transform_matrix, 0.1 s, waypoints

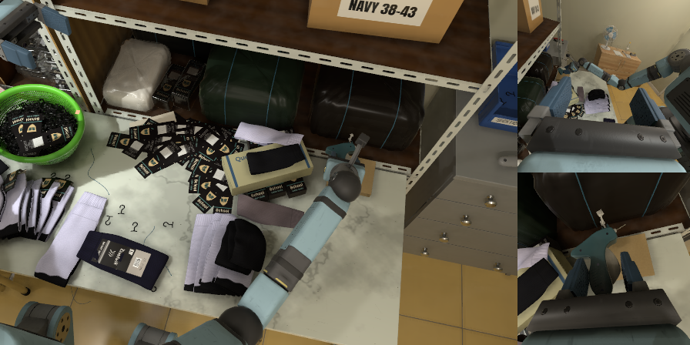R 720 -598 128, 76 -4 -65, -6 -100 -1, 51. L 609 31 537, -21 -98 -7, -97 20 12, 94. Camera 110 -441 1170, 45 5 -89, 20 -98 4
right matrix: 0.651 -0.057 0.757 0.720 -0.041 -0.998 -0.040 -0.598 0.758 -0.005 -0.653 0.128; gripper: 0.051
left matrix: 0.103 -0.972 -0.209 0.609 -0.093 0.200 -0.975 0.031 0.990 0.120 -0.070 0.537; gripper: 0.094

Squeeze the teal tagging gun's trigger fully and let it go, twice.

right matrix: 0.650 -0.105 0.753 0.723 -0.069 -0.994 -0.080 -0.618 0.757 0.000 -0.653 0.112; gripper: 0.049
left matrix: 0.103 -0.972 -0.210 0.609 -0.093 0.201 -0.975 0.031 0.990 0.120 -0.069 0.538
